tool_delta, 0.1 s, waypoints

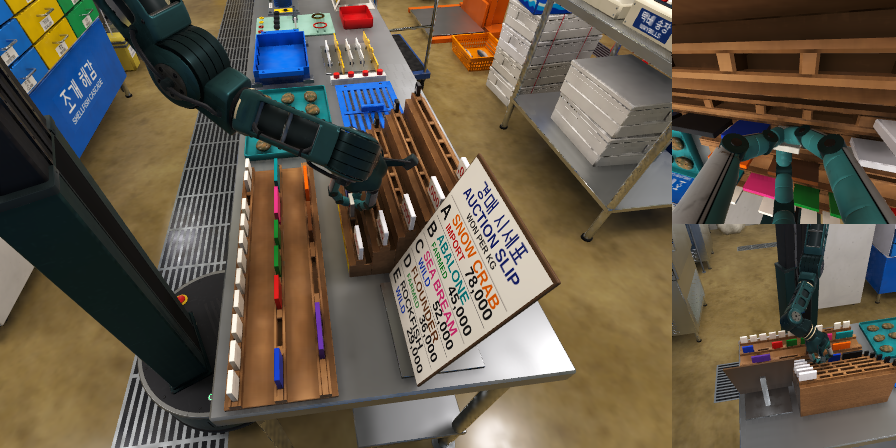R 25 525 530, -8 97 25, -40 20 -90, 2, tips 0 -6 151, 6 3 151, -14 8 153. Base. Camera 1411, -2 75 66, 100 3 0

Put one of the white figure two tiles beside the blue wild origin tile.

R500500501500500500506t500515491i481489486m523487485 B500500500
